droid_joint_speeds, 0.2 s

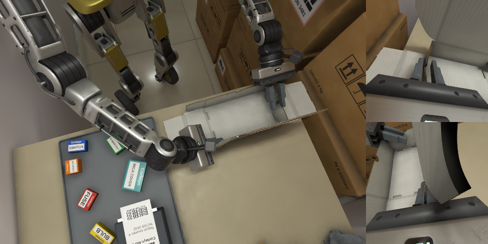R joints 41 17 -33 51 81 -56 -70, 601 -95 36, 34 72 -61, 91 -42 0, 2. L joints 31 19 -37 69 33 -27 -1, 637 121 43, 78 -37 -51, -42 -91 1, 20. Torso joints 466. Base. Camera 607 -250 642, -20 19 -96, 67 74 1

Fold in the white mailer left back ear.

[0.00, 0.00, 0.00, 0.00, 0.00, 0.00, 0.00, 1.00, 0.02, 0.01, -0.02, -0.02, 0.04, 0.01, -0.02, 1.00, 0.000, 0.000, 0.000, 0.00]
